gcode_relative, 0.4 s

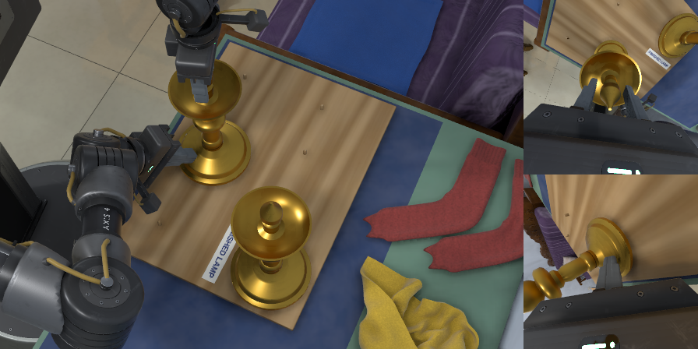R 402 68 828, 47 55 -69, -44 -53 -72, 0. L 437 104 1028, 0 1 -100, 18 -98 -1, 48. Camera 710 -479 1983, -13 42 -90, 96 28 -1

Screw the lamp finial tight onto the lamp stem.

T2 G91 G1 X-0.2 Y0.4 Z0.1 A0.0 B0.0 C0.0 S32.1
